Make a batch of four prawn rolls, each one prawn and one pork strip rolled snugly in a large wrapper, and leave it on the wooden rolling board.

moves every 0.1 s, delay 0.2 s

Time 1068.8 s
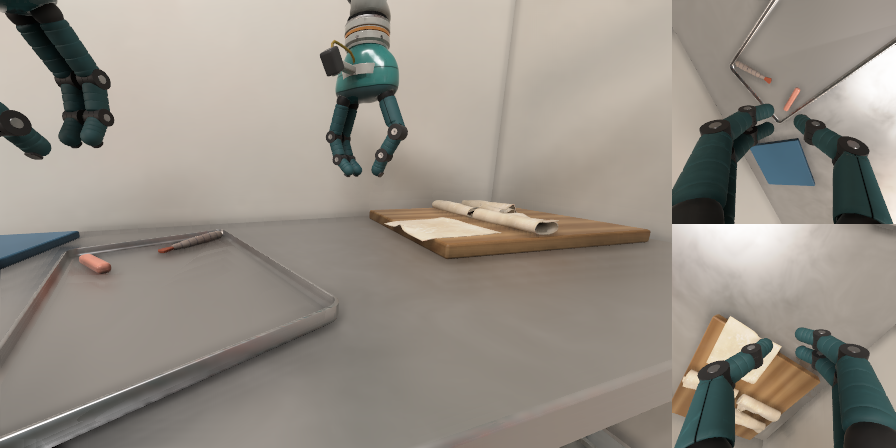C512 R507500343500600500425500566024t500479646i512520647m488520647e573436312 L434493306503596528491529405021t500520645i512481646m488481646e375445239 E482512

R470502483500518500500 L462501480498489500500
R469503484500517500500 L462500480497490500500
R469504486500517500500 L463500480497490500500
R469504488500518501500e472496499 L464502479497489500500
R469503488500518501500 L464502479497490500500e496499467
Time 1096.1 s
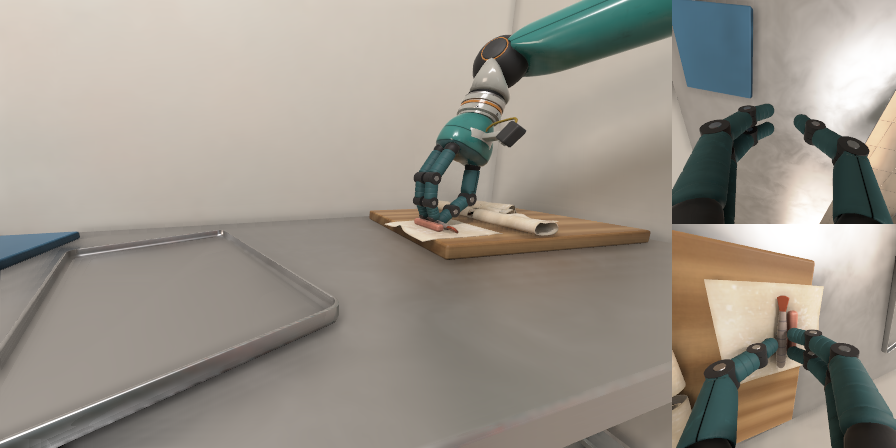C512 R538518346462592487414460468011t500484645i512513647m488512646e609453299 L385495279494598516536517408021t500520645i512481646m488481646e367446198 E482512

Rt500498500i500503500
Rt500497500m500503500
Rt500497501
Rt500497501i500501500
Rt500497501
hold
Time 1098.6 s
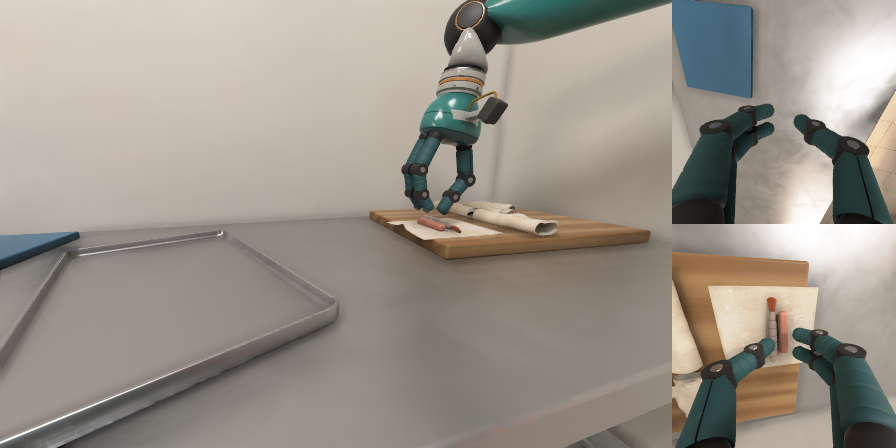C512 R536513345484599495406483471019t500481646i512517647m488517646e604450302 L385495279494598516536517408021t500520645i512481646m488481646e367446198 E482512

R492499498503501488500
R491499497503501487500
R491499496504501487500
R491500496504501487500
R491500497504501487500
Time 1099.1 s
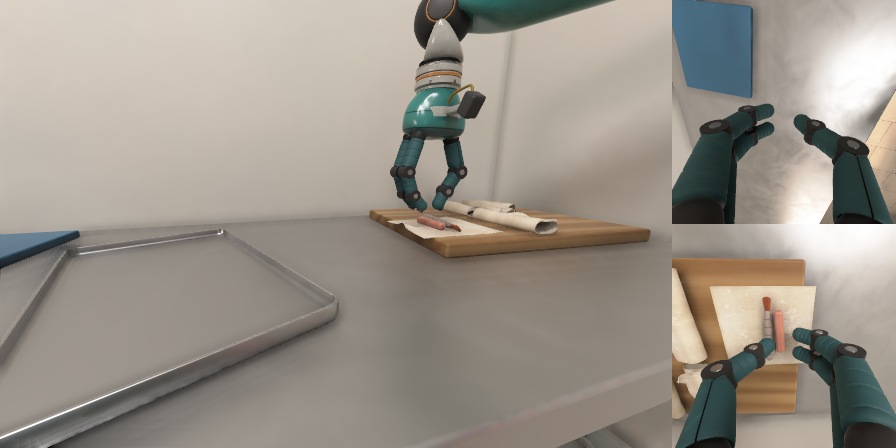C512 R533512344504600501404504473019t500481646i512517647m488517646e594446308 L385495279494598516536517408021t500520645i512481646m488481646e367446199 E482512

R490501498504501488500
R489503497503501488500
R490504497503501488500
R490505498503501488500e470496508
R490506497503501489500
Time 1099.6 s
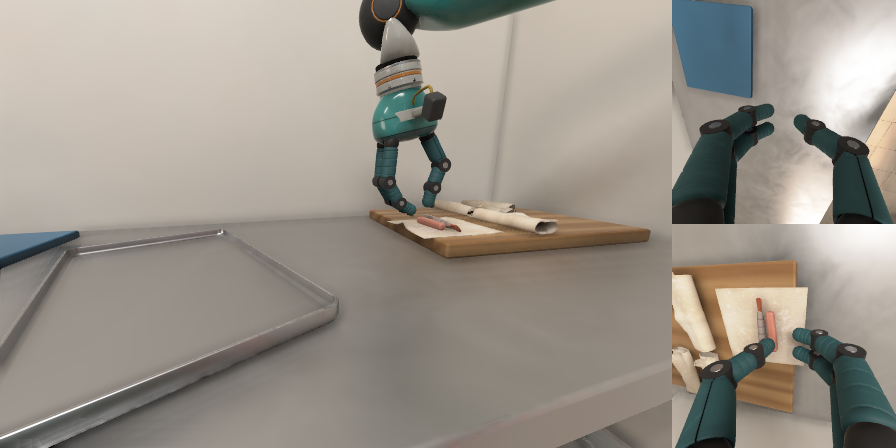C512 R528513343527596507407528476019t500481646i512517647m488517646e580445314 L385495279494598516536517408021t500520645i512481646m488481646e367446199 E482512

R490506496503501489500
R492506497502501490500
R494508499502501491500
R496507500502500494500
R498505499501500496500
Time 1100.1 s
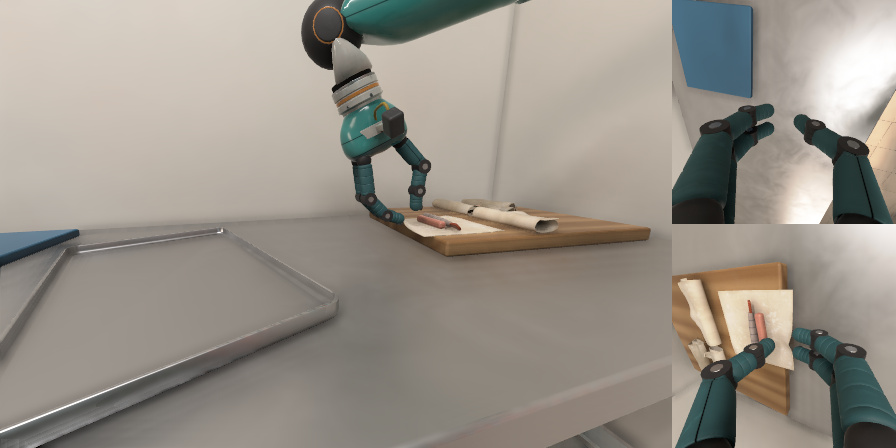C512 R523516342547588511415548480019t500481646i512517647m488517646e565445317 L385494279494598516536517408021t500520645i512481646m488481646e367446199 E482512

hold
hold
hold
R500501501
R500502501
R500503502
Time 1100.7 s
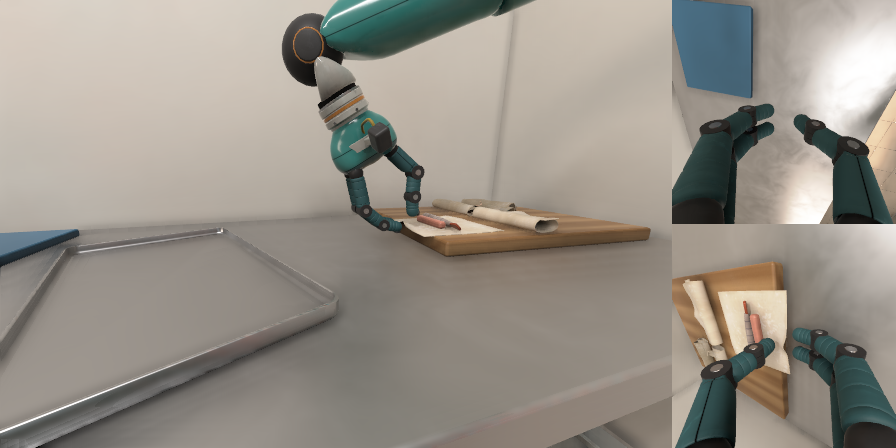C512 R523517341551585512417553481019t500481646i512517647m488517646e562446318 L385494279494598516536517408021t500520645i512481647m488481646e367446199 E482512

R500504502
R500505502
R500505501
R501504501
R502504501
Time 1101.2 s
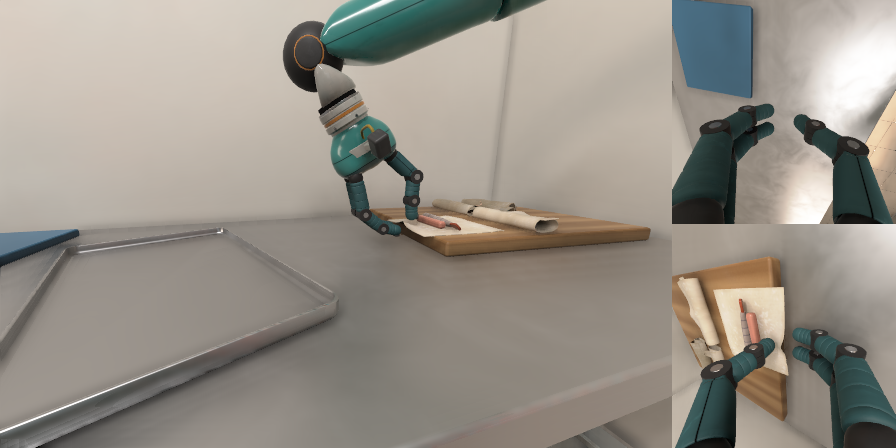C512 R523519342551585512417553480019t500481646i512517647m488517646e562447318 L385494279494598516536517408021t500520645i512481646m488481646e367446199 E482512

R503503500
R504502500
R504501501
R504501501
R505501501
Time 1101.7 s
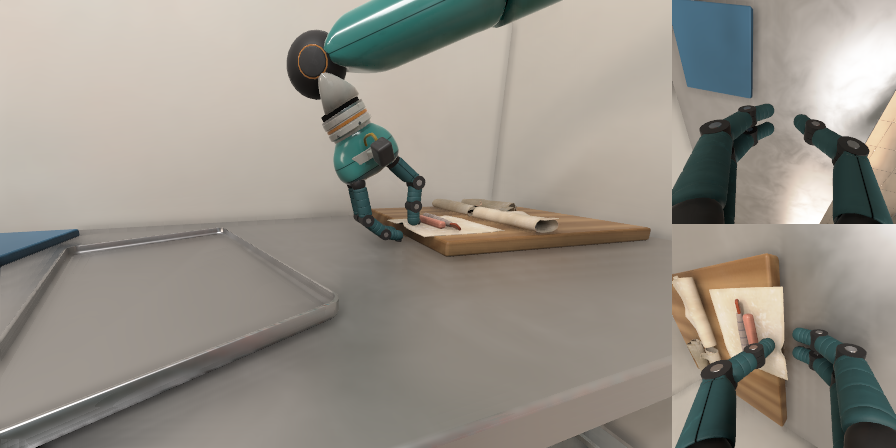C512 R524521343551585512417553481019t500481646i512517647m488517646e563448318 L385494279494598516536517408021t500520645i512481646m488481646e367446199 E482512

R505500501
R505500501
R504499501
R502497501
R501495500500500501500
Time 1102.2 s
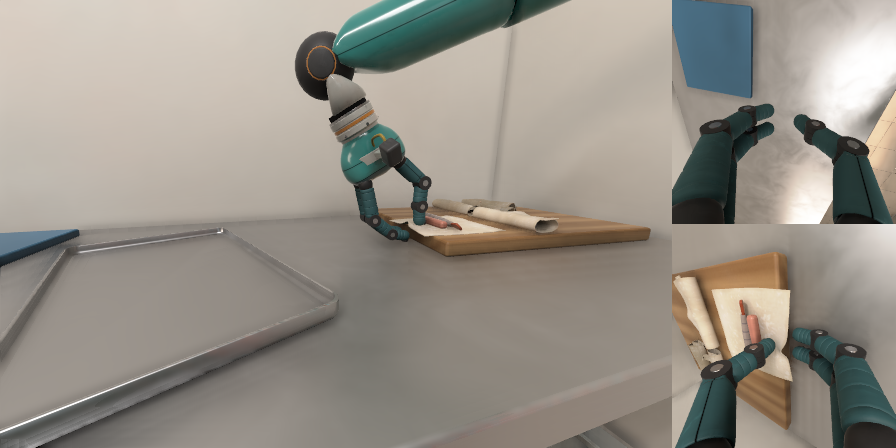C512 R527521343551585512417553481018t500482646i512517647m488517646e566448318 L385494279494598516536517408021t500520645i512481647m488481646e367446199 E482512

R500496500499500502500
R500498501499500503500
hold
hold
hold
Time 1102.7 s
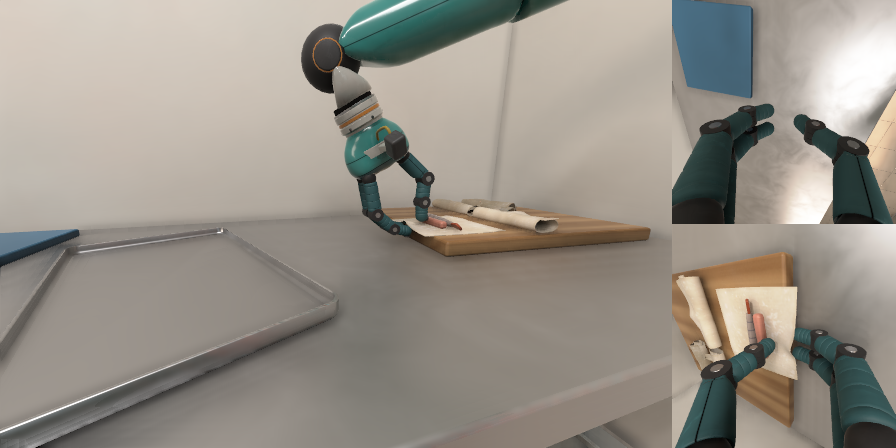C512 R527519344548587512416550480019t500481646i512517647m488517646e568447317 L385494279494598516536517408021t500520645i512481646m488481646e367446199 E482512

R500500499t500505500i500495500m500496500
R501500498
R501499498t500506500i500495500m500496500
R500499498t500506500i500495500m500496500
Rt500505500i500495500m500496500
Rt500506500i500495500m500496500
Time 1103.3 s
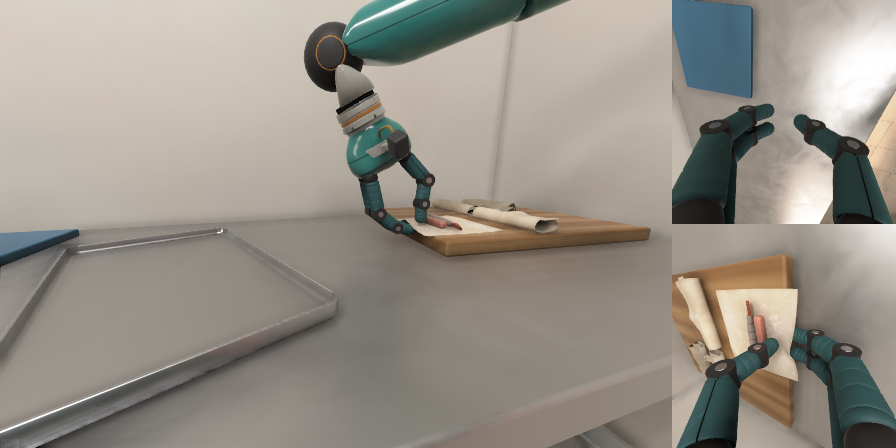C512 R527519343548587512416550480009t500487646i512513647m488513646e568447317 L385494279494598516536517408021t500520645i512481646m488481646e367446199 E482512

Rt500506500i500494500m500495500
R500500500t500506500i500499500m500495500
Rt500506500m500495500
Rt500502499i500496499m500499500
Rt500505497i500493498m500495498
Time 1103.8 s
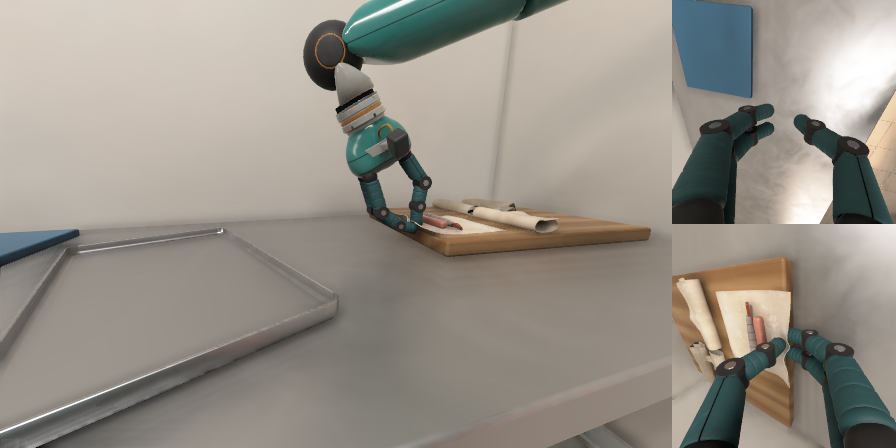C512 R527519342548587512416550480000t500494646i512509648m488509647e568447317 L385494279494598516536517408021t500520645i512481646m488481646e367446199 E482512

Rt500507496i500491497m500494497
hold
hold
hold
R501499500
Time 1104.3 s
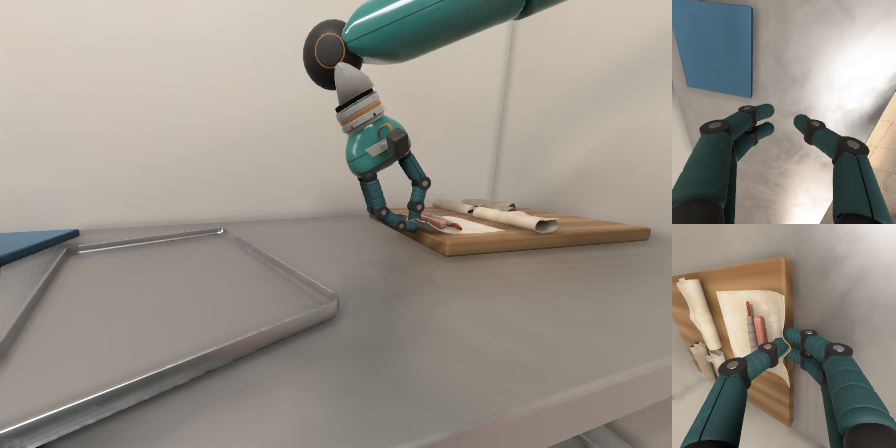C512 R527519342548587512416550480000t500496645i512508647m488508647e568447317 L385494279494598516536517408021t500520645i512481646m488481646e367446199 E482512

R501498500
R502497500500500501500
R503496501499500502500
R504496501499500503500
R505495501500500504500
R505495501499500504500
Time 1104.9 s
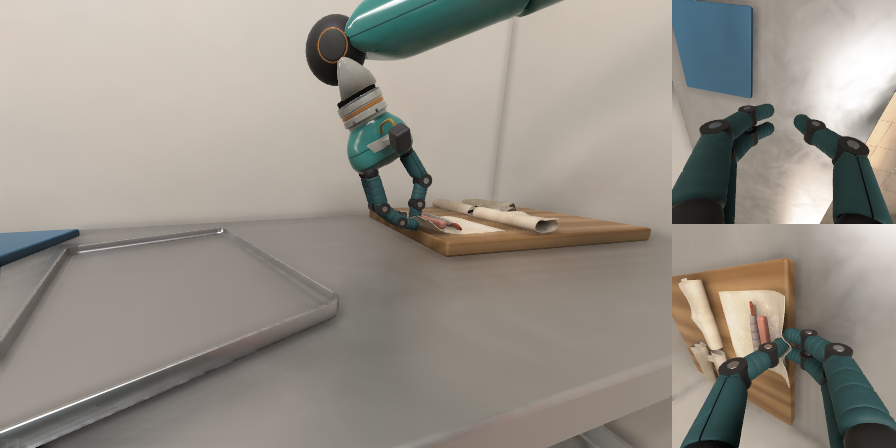C512 R527518342546588511414548480000t500497645i512509648m488507646e570446317 L385494279494598516536517408021t500520645i512481646m488481646e367446199 E482512

R504496502499500505500
R504496502498500506500
R504496501498500507500
R504497500498500508500
R505497501498500508500e518497493
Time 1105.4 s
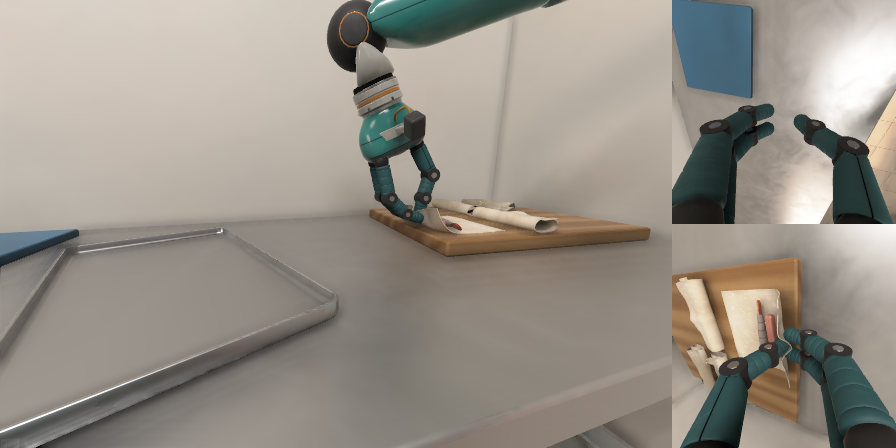C512 R530515343538592509410539479000t500497645i512508648m488507646e578445314 L385494279494598516536517408021t500520645i512481646m488481646e367446199 E482512

R506497501498500508500
R506497501498500509500
R506498502498500509500
R506498502498500508500
R505499501498500508500
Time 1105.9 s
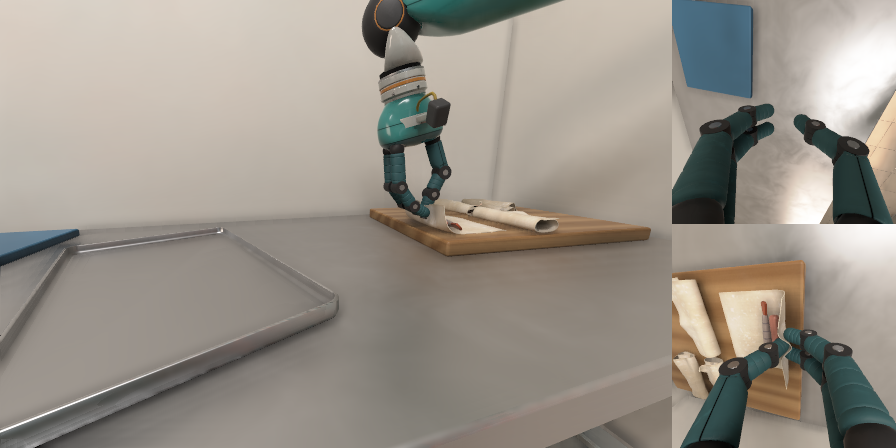C512 R532514344522597505405523478000t500497645i512508647m488507646e588445311 L385494279494598516536517408021t500520645i512481647m488481646e367446199 E482512

R505500501498500508500
R505500501498500508500
R505500501498500509500
R505500501498500509500
R506500501498500508500
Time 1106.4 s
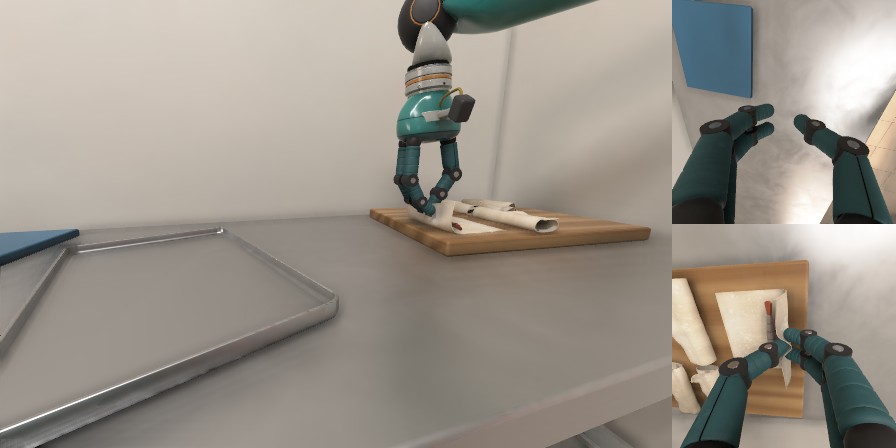C512 R535513344507600502403507477000t500497645i512508647m488507646e597447306 L385494279494598516536517408021t500520645i512481646m488481646e367446199 E482512

R506500502498500508500
R505500502498500508500
R505500501498500509500
R505500502498500508500
R504500501498500506500
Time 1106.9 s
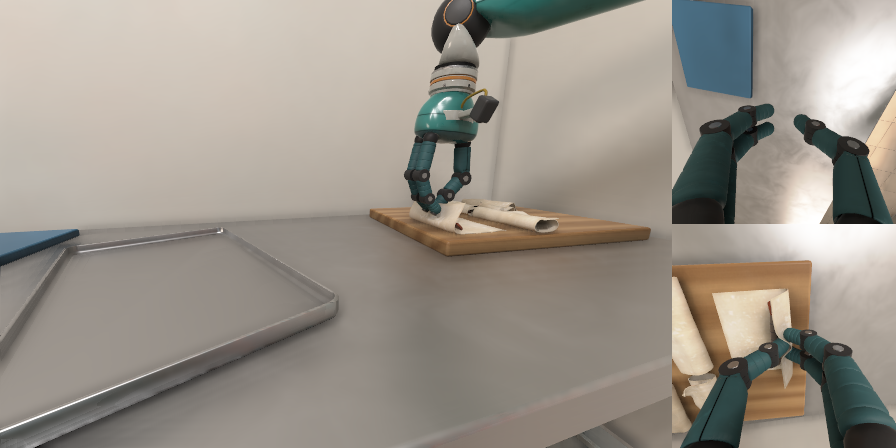C512 R537513345491600498403490477000t500497645i512508647m488507646e604448302 L385494279494598516536517408021t500520645i512481647m488481646e367446199 E482512

R503500500499500505500
hold
hold
hold
hold
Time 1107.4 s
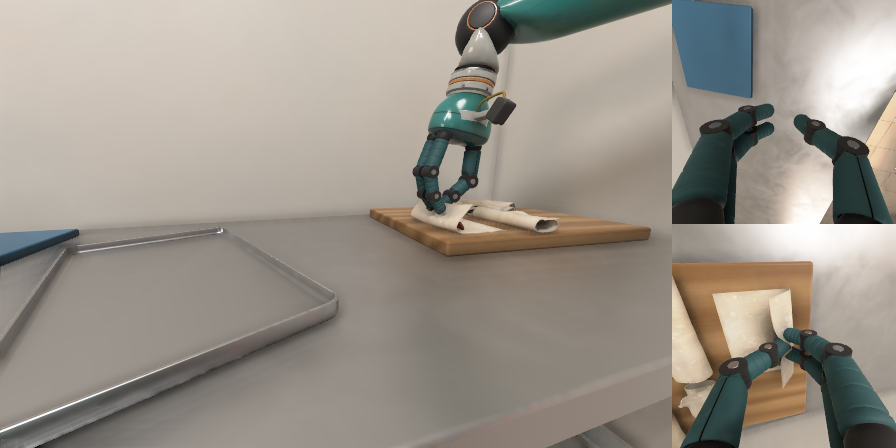C512 R539513345481598496404481477000t500497645i512508647m488507646e607449300 L385494279494598516536517408021t500520645i512481646m488481646e367446199 E482512

R500501500500500501500
R501501500499500503500
R502500501499500505500
R503500502499500506500
R503500501499500506500
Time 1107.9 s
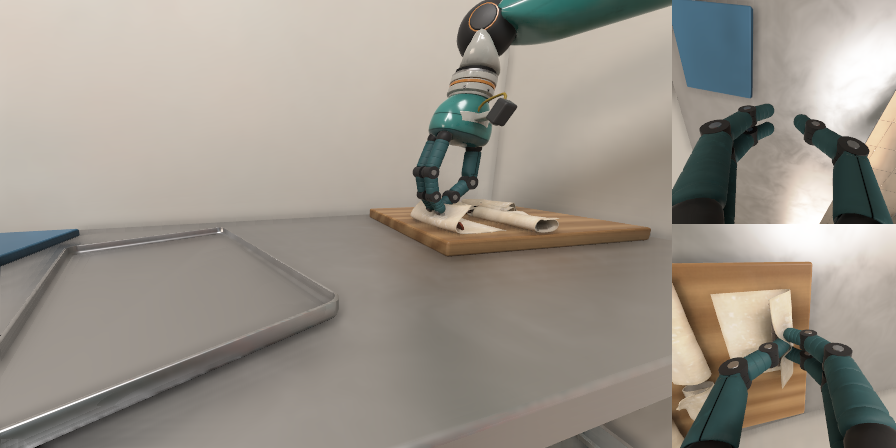C512 R539514345479598495405478478000t500497645i512508647m488507646e608450299 L385494279494598516536517408021t500520645i512481646m488481646e367446199 E482512

R503501501498500505500
R503501501499500504500
R502501500499500503500
R502500499499500502500
R501500500
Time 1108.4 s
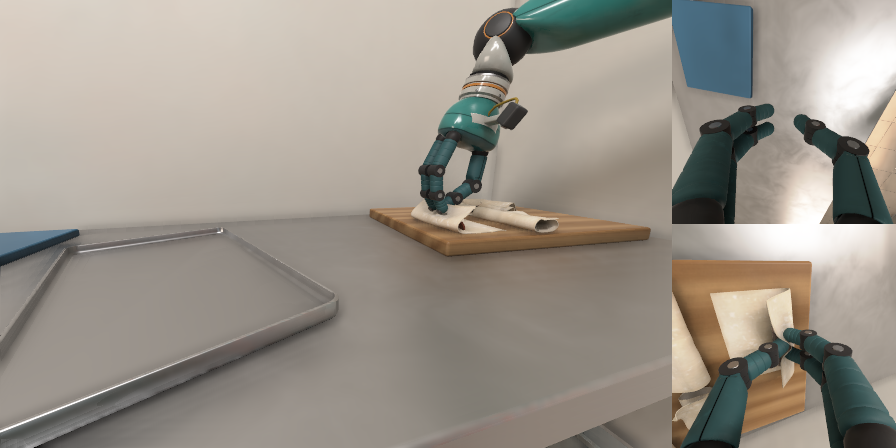C512 R540514346469595493408469478000t500497645i512507647m488507646e610451297 L385494279494598516536517408021t500520645i512481646m488481646e367446199 E482512

hold
hold
hold
hold
R501500499
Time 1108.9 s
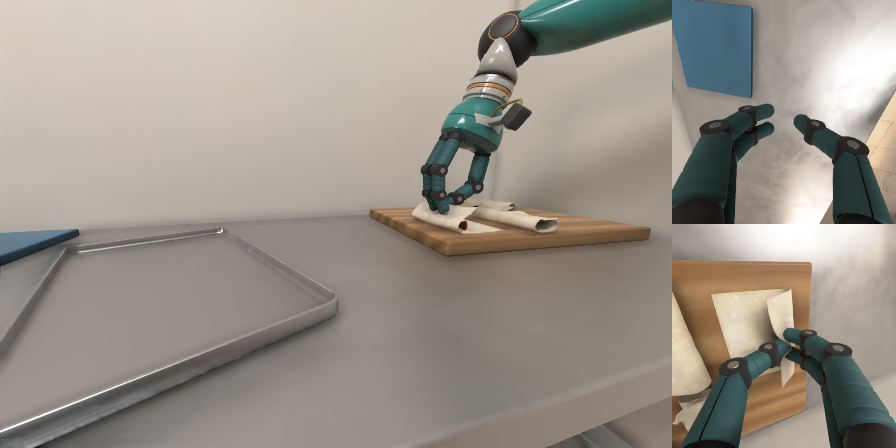C512 R541514346468594492408467478000t500497645i512507647m488507646e611451297 L385494279494598516536517408021t500520645i512481646m488481646e367446199 E482512

R502501499500500501500
R502501500
R502500500500501501500
R501500499
hold
hold
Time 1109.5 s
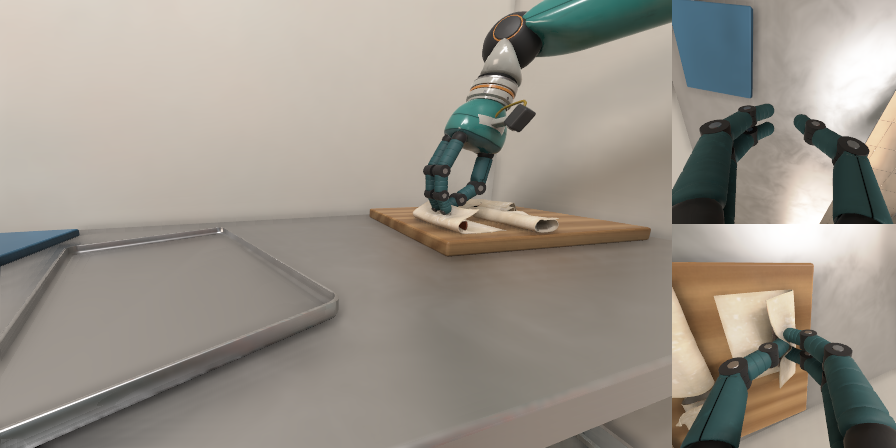C512 R541514345467594492408466479000t500497645i512507647m488507646e612451296 L385494279494598516536517408021t500520645i512481646m488481646e367446199 E482512

hold
R501500501
hold
R502500500
R502499500
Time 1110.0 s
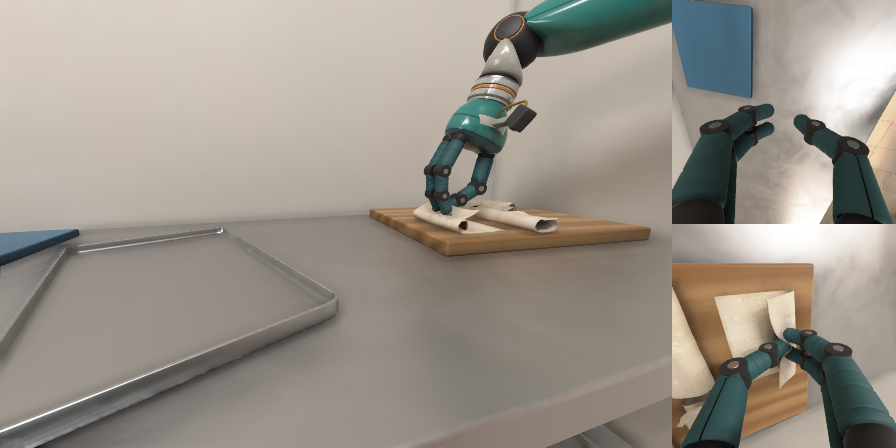C512 R542514345467594493408466479000t500497645i512507647m488507646e612451296 L385494279494598516536517408021t500520645i512481646m488481646e367446199 E482512

R502499500
R502500501e500496499
hold
hold
hold
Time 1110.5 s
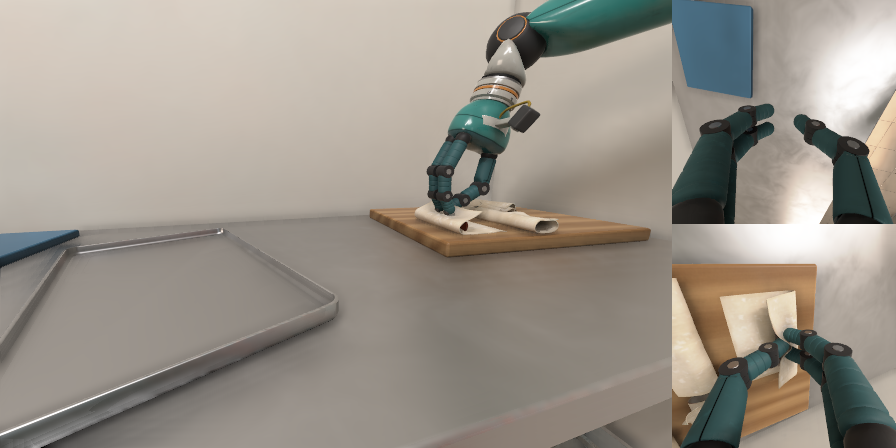C512 R543514346467594493408466479000t500497645i512507647m488507646e612450295 L385494279494598516536518408021t500520645i512481646m488481646e367446198 E482512

hold
hold
hold
hold
hold
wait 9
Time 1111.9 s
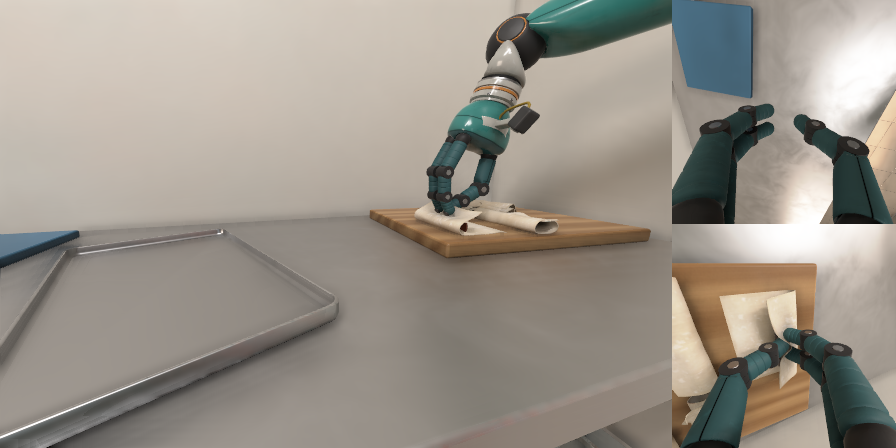C512 R543515345467594493408466479000t500497645i512507647m488507646e612450295 L385495279494598516536517408021t500520645i512481647m488481646e367446198 E482512

hold
hold
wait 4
R500500500500500498500
R499500499501500496500
R498500499501500494500
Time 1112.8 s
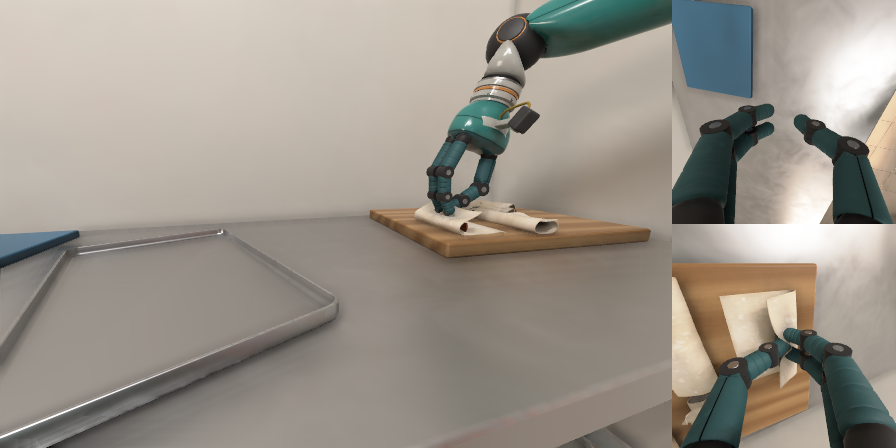C512 R543515345468594493408467479000t500497645i512507647m488507646e612450295 L385495279494598516536517408021t500520645i512481646m488481646e367446198 E482512

R498500499501500493500
R498500500502500492500
R498500500502500491500
R498500499502500492500
R498501499502500492500
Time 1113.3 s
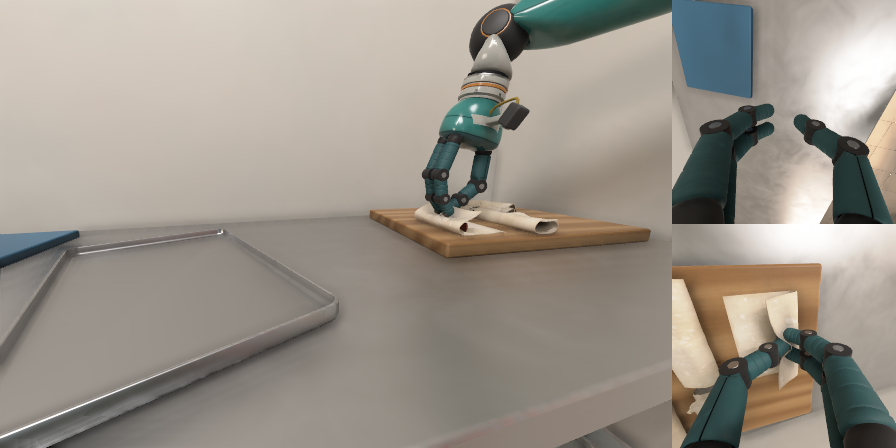C512 R542515345481598495404481478000t500497645i512507647m488507646e608449298 L385495279494598516536517408021t500520645i512481646m488481646e367446199 E482512

R498501500502500493500
R498500500501500495500
hold
hold
hold
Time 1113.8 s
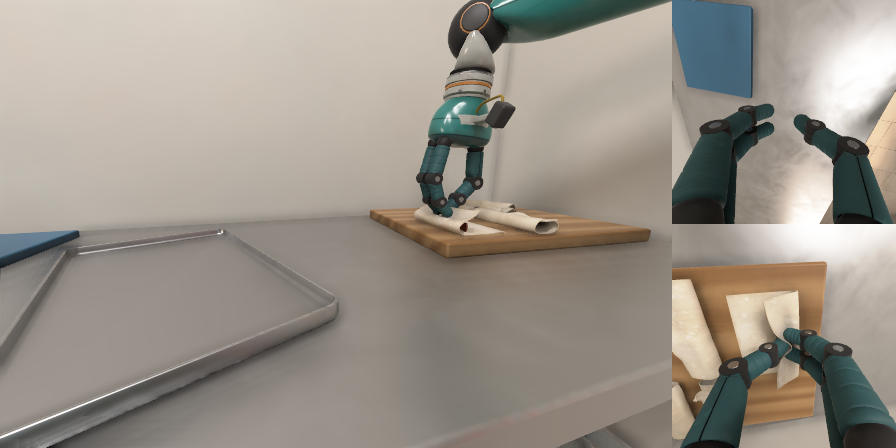C512 R541515345491600498403491478000t500497645i512507647m488507646e605449301 L385495279494598516536517408021t500520645i512481647m488481646e367446199 E482512

R503501501t500504498i500494497
R505501502t500499499i500498498m500499499
R504501502t500493500i500502499m500503500
Rt500491500i500504499m500504500
Rt500492501i500504500m500504501
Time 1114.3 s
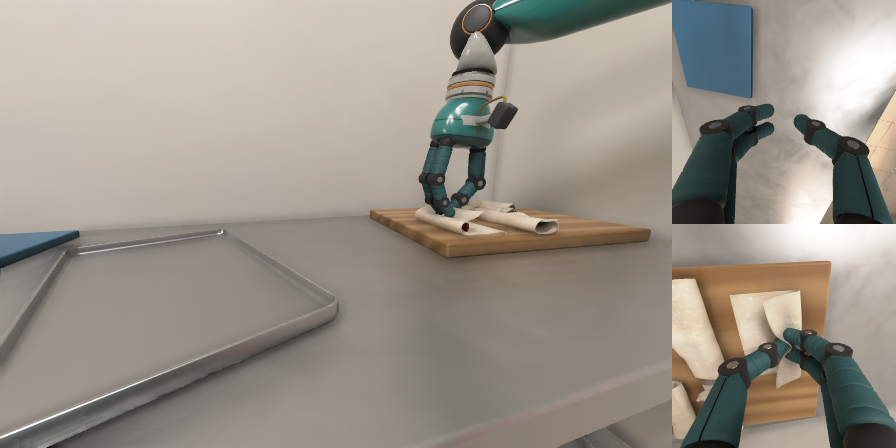C512 R543515346491600498403491478000t500496645i512507647m488507646e606449300 L385495279494598516536517408021t500520645i512481647m488481646e367446199 E482512

Rt500496501
Rm500501500
hold
hold
R502500501t500497500i500503500m500504500
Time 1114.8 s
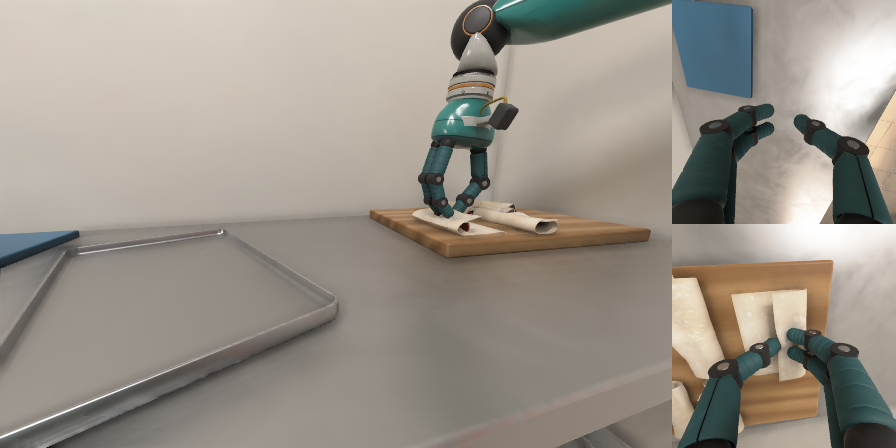C512 R543515346491600498403491478006t500488646i512511646m488511647e606449300 L385495279494598516536517408021t500520645i512481646m488481646e367446198 E482512

R504501501
Ri500503500m500503500
hold
hold
hold
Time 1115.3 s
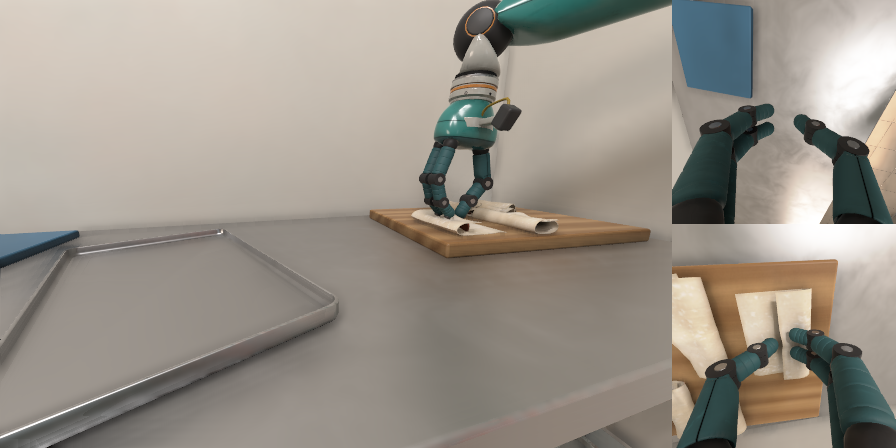C512 R544516346491600498403491478012t500485646i512514646m488514646e606449300 L385495279494598516536517408021t500520645i512481647m488481646e367446198 E482512

R502500500t500496500i500504500m500504500
R503500501
hold
hold
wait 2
R500499500
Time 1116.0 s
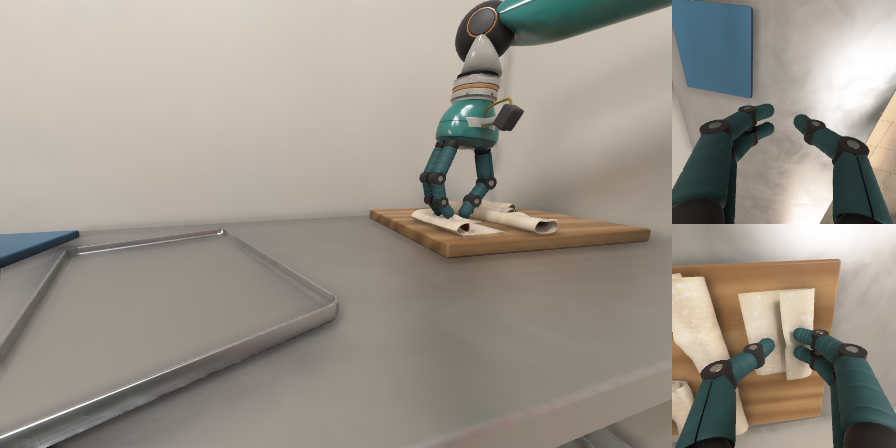C512 R545515346491600498403491478020t500481646i512518646m488518647e607449300 L385495279494598516536517408021t500520645i512481646m488481646e367446198 E482512

R500497499500500499500
R500495500501500498500
R499494500501500498500
R498494500501500497500
R498495500501500497500
R497495500500500497500
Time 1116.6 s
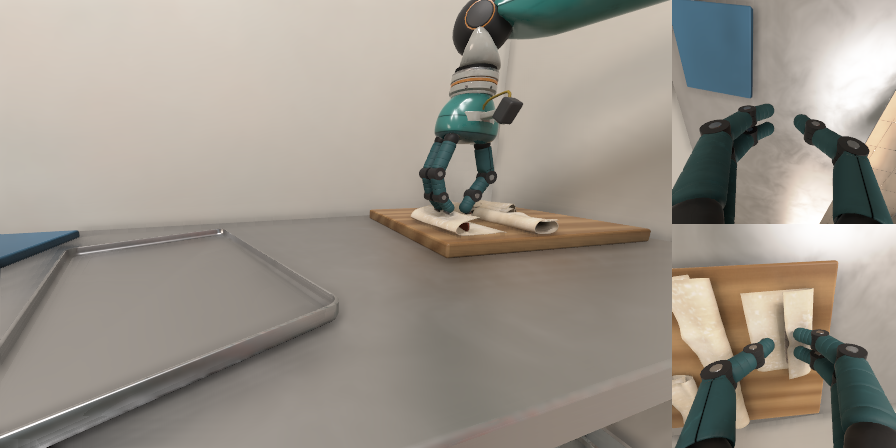C512 R544513346494600499403494478020t500481646i512518646m488518647e606449300 L385495279494598516536517408021t500520645i512481646m488481646e367446198 E482512

R496496499500500497500
R495496499
R496496499
R495496499500500499500
R494497499
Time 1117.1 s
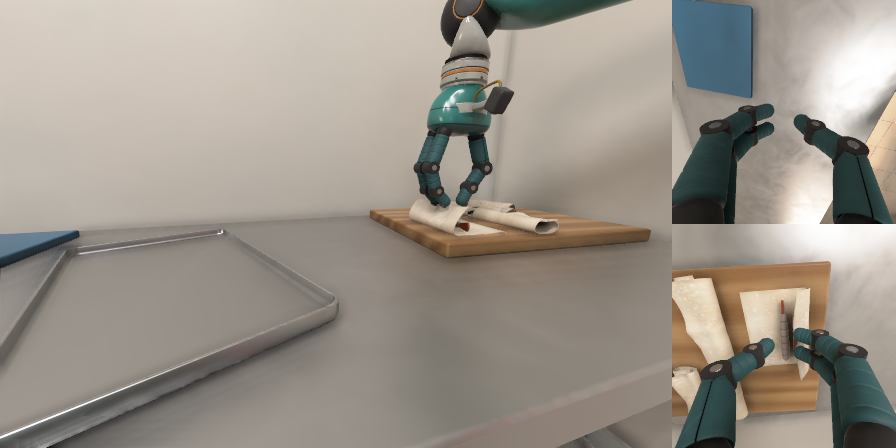C512 R542511346499600500402498478020t500481646i512518646m488518647e603447302 L385495279494598516536517408021t500520645i512481647m488481646e367446198 E482512

R494498499
R495499499
R496499499
R497499499
hold
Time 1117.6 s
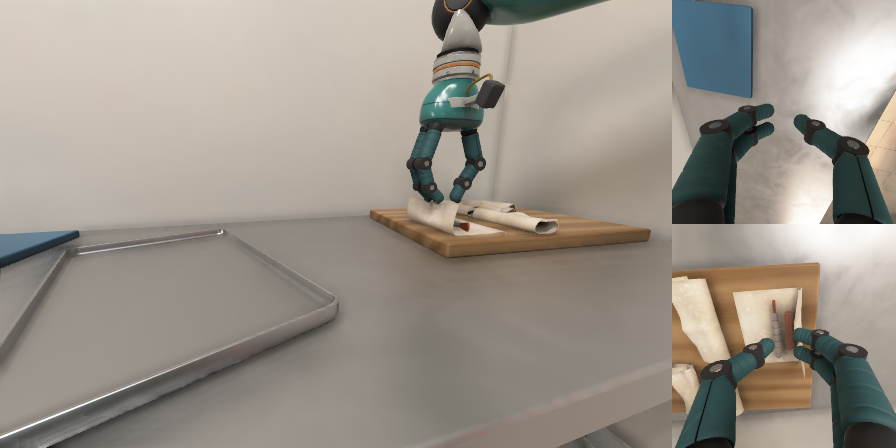C512 R540510345499600500402499478020t500481646i512518646m488518647e602447303 L385495279494598516536517408021t500520645i512481647m488481646e367446199 E482512

hold
hold
R500497500500502499500
R499494500500505499500
R495493500500510500500e496494500
R491494499500514500500
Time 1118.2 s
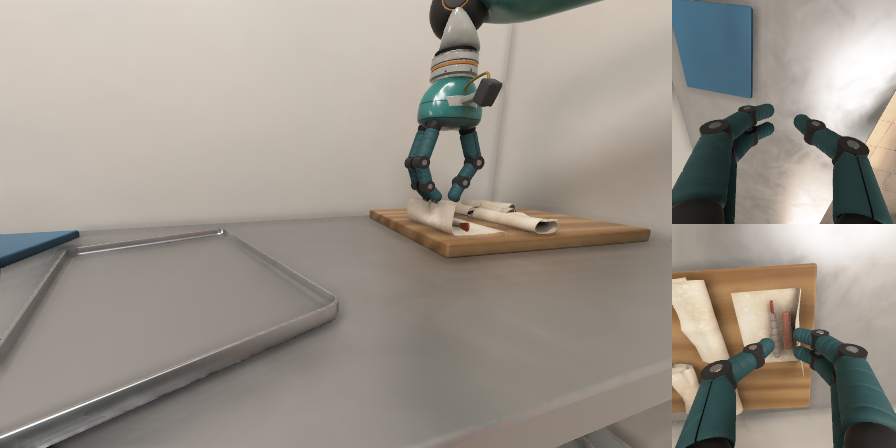C512 R539509345500600500402500479020t500481646i512518646m488518647e601447303 L385495279494598516536517408021t500520645i512481646m488481646e367446199 E482512

R489495498500516500500
R488495498500517500500
R488498498500517500500
R487500498500517500500
R487501498500517500500
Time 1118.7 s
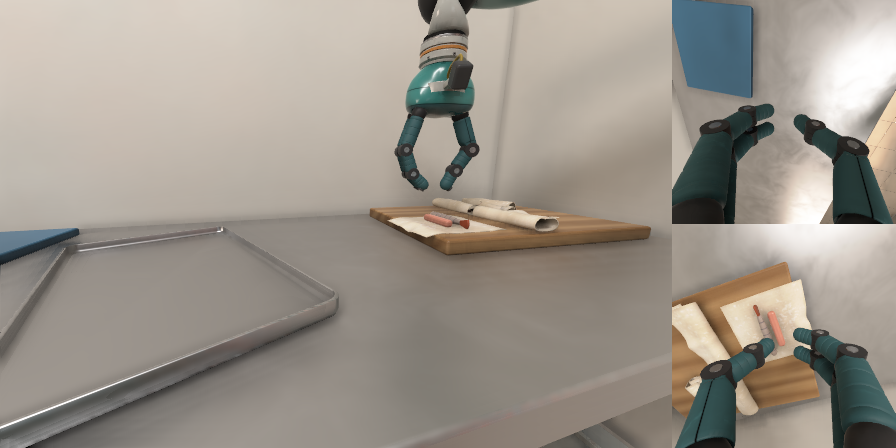C511 R535501349500600500400500505020t500481646i512518646m488518647e598440309 L386490283494598516536517408021t500520645i512481646m488481646e367442202 E482512

R487501498500516500500
R488501498500516500500
R488501497500516500500
R489501498500513500500e493496503
R493501499500509500500
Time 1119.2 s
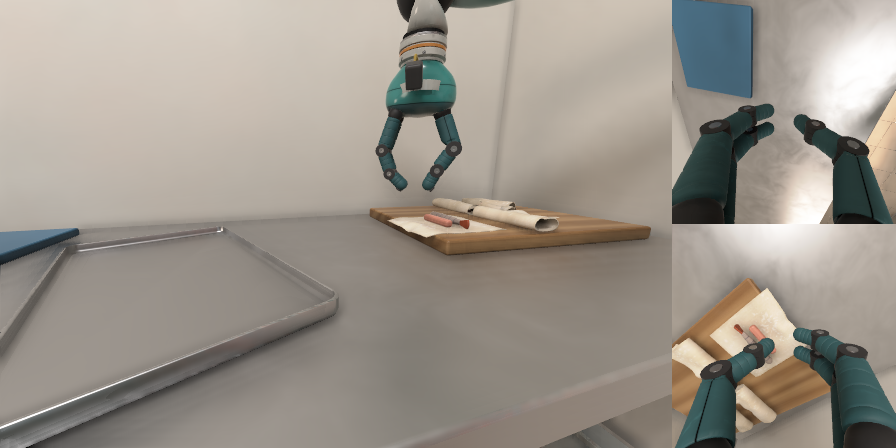C511 R528501347500600500407500536020t500481646i512518646m488518647e593439312 L386490282494598516536517408021t500520645i512481646m488481646e367442202 E482512

R496501500500505500500
R499501500
hold
hold
R501500500500511501500t500496500i500504500m500504500
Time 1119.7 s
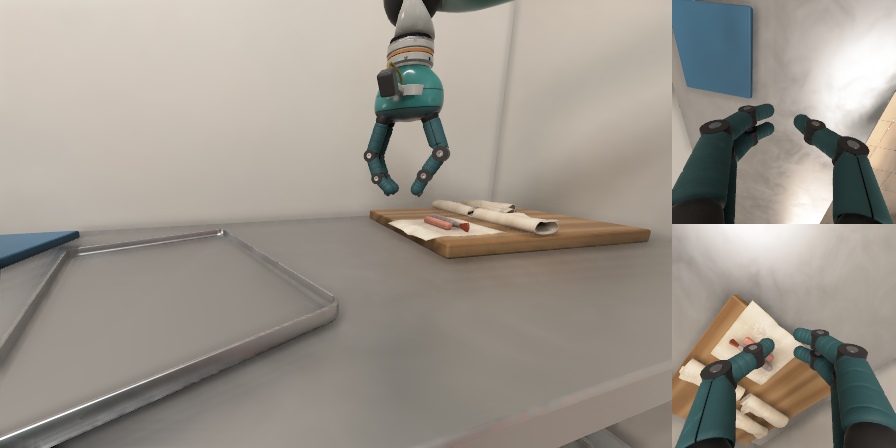C512 R524506343500600500414501550020t500481646i512518646m488518647e590443309 L385495279494598516536517408021t500520645i512481646m488481646e367446199 E482512

R501500500500524500500t500492500i500508500m500508500
R500501500500536500500
R500500500500546500500e499494498
R500500499500551500500
R500499499500552500500
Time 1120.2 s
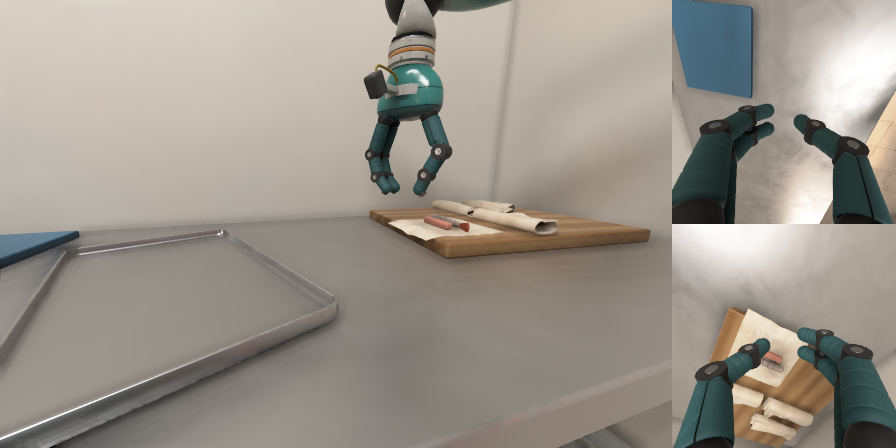C512 R524507343500600500442500581034t500474646i512525647m488525647e590442308 L385495279494598516536517408021t500520645i512481646m488481646e367446198 E482512

R500500500500551500500
R500500500500552500500e498494498
R500500500500552500500
R500500500500551500500
R500500500500552500500e498494499
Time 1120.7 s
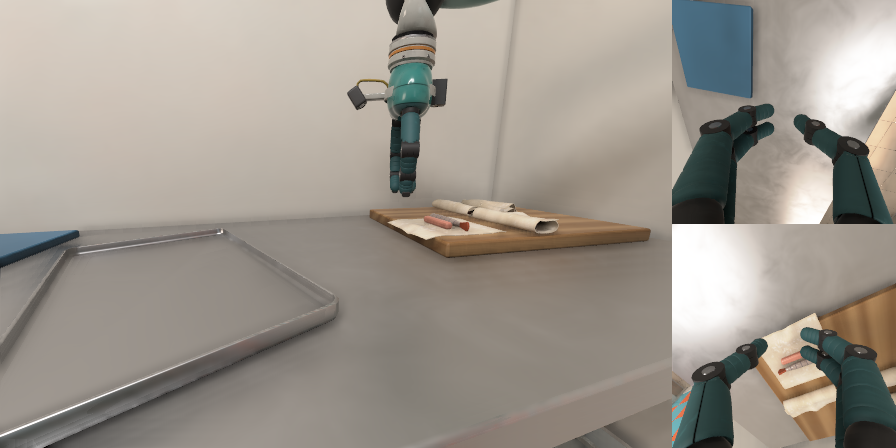C512 R524506342500600500527500596036t500473646i512526647m488526647e590440307 L385495279494598516536517408021t500520645i512481646m488481646e367446199 E482512

R500501500500550500500
R500500501500540500500
R501501500500529500500
R500500500500516500500
hold
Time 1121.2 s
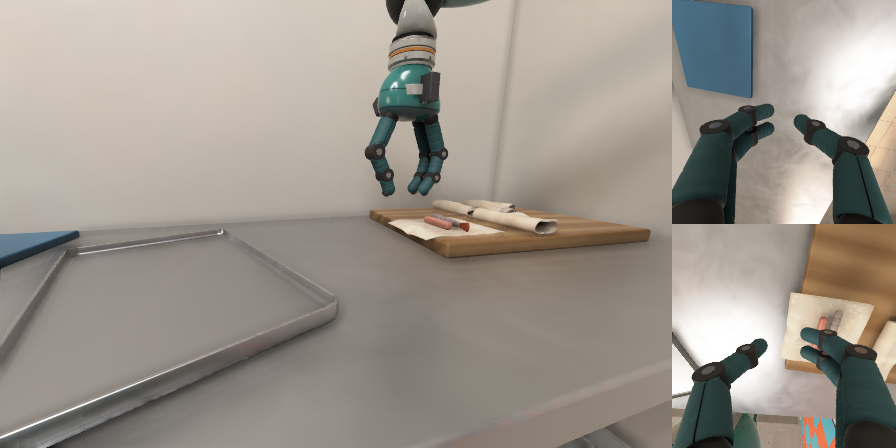C512 R524506343500600500595500533036t500473646i512526647m488526647e589438307 L385495279494598516536517408021t500520645i512481646m488481646e367446199 E482512

hold
hold
hold
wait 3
R500500500500490500500t500504500i500497500m500497500
R500500500500477500500t500506500i500495500m500495500e500499500
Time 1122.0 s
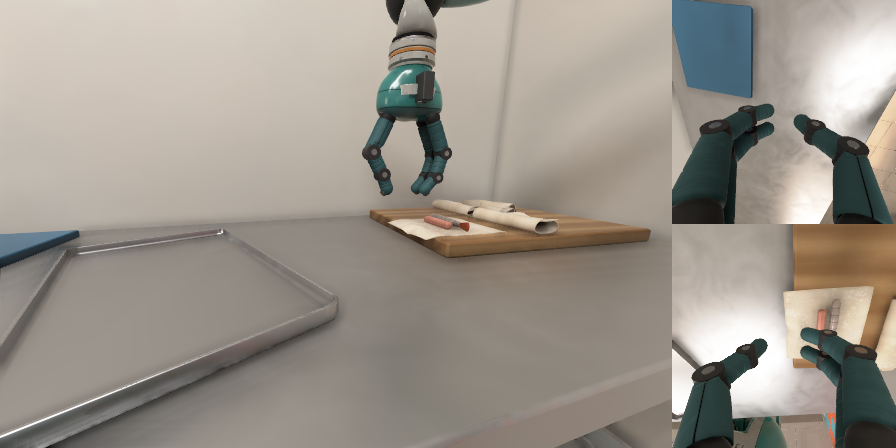C512 R524506343500600500597500524036t500473646i512526647m488526647e589438307 L385495279494598516536517408021t500520645i512481646m488481646e367446199 E482512

R501500500500465500500
R501499500500456500500t500506500i500495500m500495500
R501500500500452500500i500495500m500495500
R500500500500451500500t500504499i500498500m500498500e501503500
R500501499500451500500t500510496i500493498m500493498
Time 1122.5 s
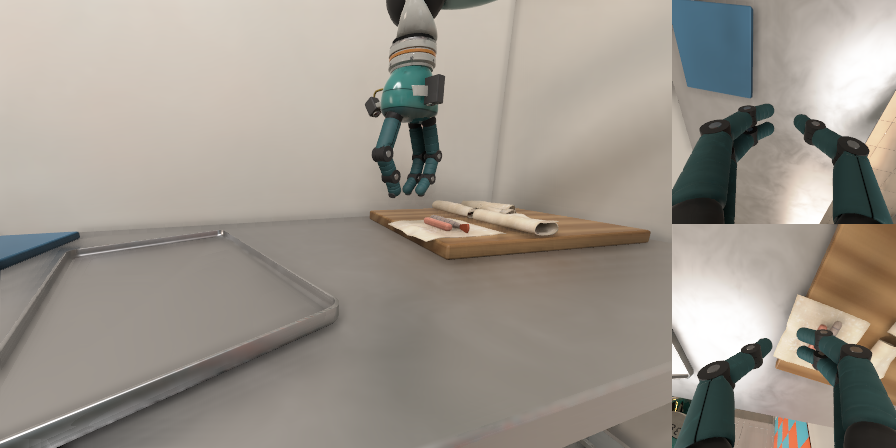C512 R524507342500600500567500574024t500480646i512521647m488521647e590440307 L385495279494598516536517408021t500520645i512481646m488481646e367446198 E482512

R500500499500451500500t500501500i500498500m500498500
R500499500500450500500e501502501
R500500500500450500500t500495502
R499500500500450500500
R500501500500452500500
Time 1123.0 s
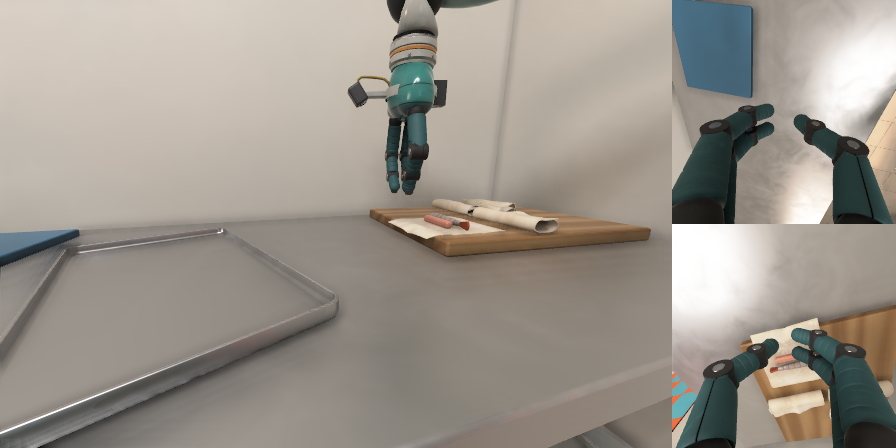C512 R524506342500600500479500598016t500484645i512517646m488517646e590441308 L385494279494598516536518408021t500520645i512481646m488481646e367445198 E482512

R500499501500462500500e501501500
R501499500500472500500
R500499500500485500500
hold
hold
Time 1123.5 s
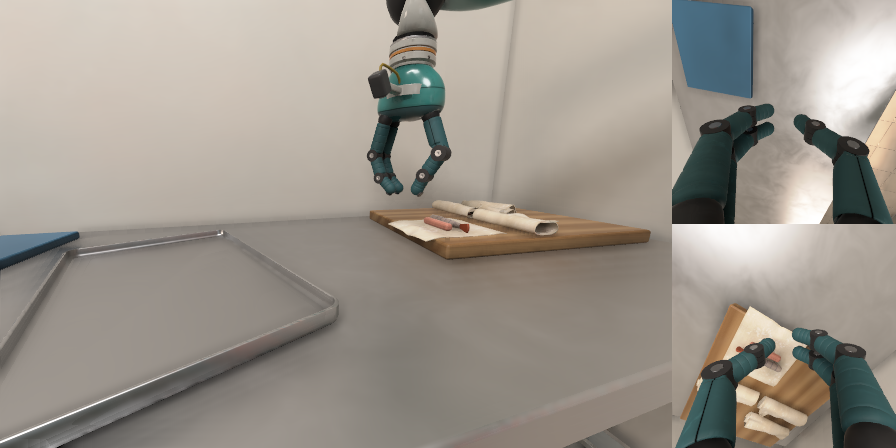C512 R524506342500600500422500562018t500482646i512517646m488517647e591443308 L385495279494598516536517408021t500520645i512481646m488481646e367446198 E482512

hold
R500502499500498500500
R500503498499494499500
R500504497498491497500
R499505496498489496500
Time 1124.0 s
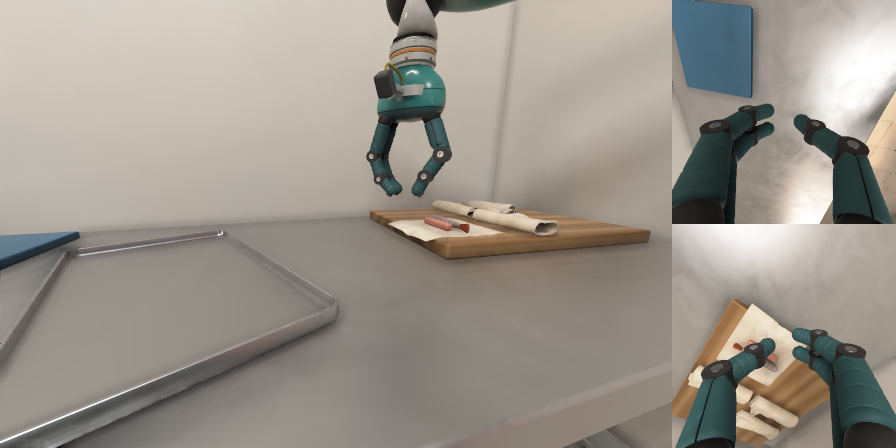C512 R524507342501600499417501555018t500482646i512517646m488517647e590444308 L385495279494598516536517408021t500520645i512481646m488481646e367446198 E482512

R499505495498487495500
R500505495497486494500
R500505496497486494500
R499506497498487494500
R499506499498487493500e486498505
